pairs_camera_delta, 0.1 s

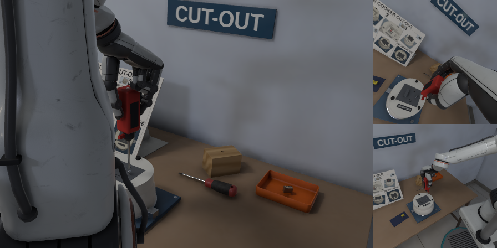R -137 -39 821, -6 92 40, 61 -28 74, 36, tips 21 38 176, 33 95 178, 9 95 178, -14 61 80, -31 60 72. Base. Camera 590, 5 -92 -39

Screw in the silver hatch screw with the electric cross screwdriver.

position x=-1 y=+5 z=+2 rotation rx=+0.1 ry=+0.0 rz=+0.0 grip=-15 thumb thumb_x=+2 thumb_y=+26 thumb_z=-7 index index_x=-2 index_y=-14 index_z=-4 middle middle_x=-1 middle_y=-14 middle_z=-5 ring ring_x=+0 ring_y=+0 ring_z=+0 little little_x=+0 little_y=+0 little_z=+0 | base forward=+0 left=+0 turn_left=+0.0
